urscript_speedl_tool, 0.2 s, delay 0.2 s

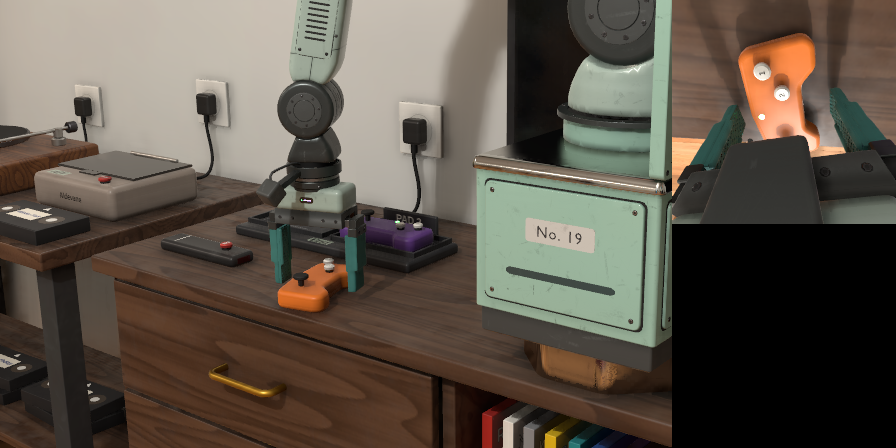R -38 460 1377, 0 100 0, 90 0 -43, 94. Camera 487, -1 27 96, 100 4 0

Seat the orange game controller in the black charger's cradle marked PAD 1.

speedl(in_tool([0.000, 0.000, 0.000, 0.02, 0.00, 0.00]), a=5)
rq_move(0)
